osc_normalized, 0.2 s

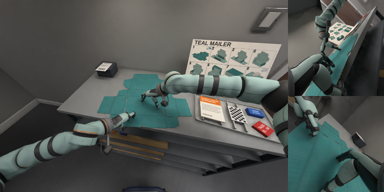R 554 -34 855, 0 -1 -100, 54 84 -1, 81, tips 13 -10 103, 18 89 104, 4 90 105. L 450 68 836, 31 -30 -90, -64 63 -44, 29, tips 13 -11 90, 13 -68 91, 5 -37 62. Base. Head 0 31. Camera 210 0 1267, 70 0 -71, 0 -100 0

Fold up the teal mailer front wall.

[0.000, 0.000, 0.000, 0.000, 0.000, 0.000, -1.00, 0.000, 0.000, 0.000, 0.000, 0.000, 0.000, 0.000, 0.000, 0.000, 0.000, -0.001, 0.034, 0.000, 0.000, 0.000, 0.29, 0.000, 0.000, 0.000, 0.000, 0.000, 0.000, 0.000, 0.000, 0.000, 0.000, 0.000, 0.000, 0.000, 0.000]
